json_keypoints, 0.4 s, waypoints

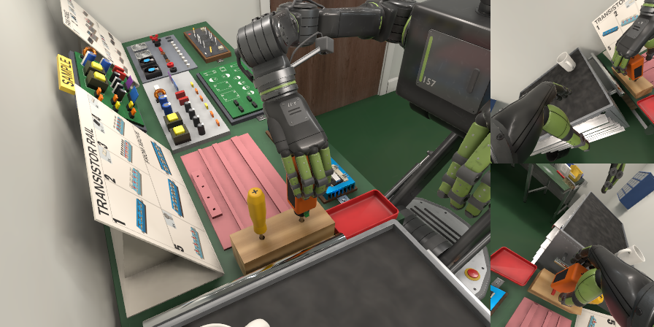R 546 71 997, 0 0 -100, 8 100 0, 68, tips 15 6 125, 21 89 126, 4 90 125, -13 90 122, -27 92 108. L 458 289 1124, 0 0 -100, -100 0 0, 96, tips 15 12 123, 21 -106 124, 4 -106 125, -13 -107 122, -28 -104 102. Base. Camera 814 425 1431, -30 -67 -68, -87 49 -10
{"right": {"points": [546.2, 70.7, 1116.7, 542.1, 27.0, 996.6, 549.6, 115.1, 996.8], "thumb": [14.9, 6.1, 124.5], "index": [20.7, 88.8, 125.6], "middle": [4.4, 90.2, 125.4], "ring": [-12.6, 90.3, 121.7], "little": [-27.4, 92.4, 108.1]}, "left": {"points": [458.2, 289.2, 1243.6, 399.9, 288.9, 1123.8, 515.9, 289.0, 1123.5], "thumb": [15.0, 12.0, 123.1], "index": [21.1, -105.6, 124.2], "middle": [4.0, -106.2, 125.3], "ring": [-12.6, -106.9, 121.5], "little": [-28.1, -104.4, 102.2]}, "base": [0.0, 0.0, 0.000]}

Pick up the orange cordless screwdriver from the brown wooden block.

{"right": {"points": [546.7, 71.3, 1104.8, 542.5, 26.6, 984.6, 550.2, 116.9, 984.9], "thumb": [14.7, 3.9, 124.3], "index": [20.7, 89.5, 125.5], "middle": [4.4, 89.9, 125.5], "ring": [-12.7, 90.0, 121.7], "little": [-27.9, 92.1, 108.4]}, "left": {"points": [458.1, 289.4, 1243.6, 399.9, 289.3, 1123.7, 515.9, 289.4, 1123.5]}, "base": [0.1, -0.2, 0.000]}
